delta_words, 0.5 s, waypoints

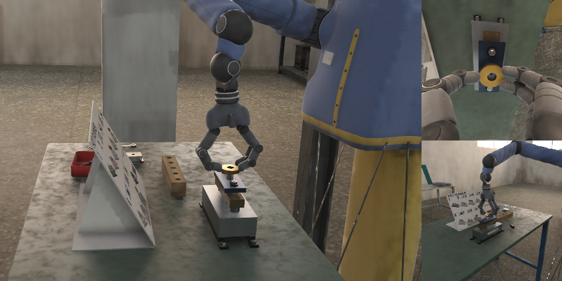R 74 447 1254, 11 99 0, 97 -10 20, 38, tips 0 -33 159, 15 27 160, -15 28 161. Base. Camera 604, 2 29 96, 100 -5 0

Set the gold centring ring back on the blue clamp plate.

R down 9 close 15t500516493i500486494m500485493 B500500500
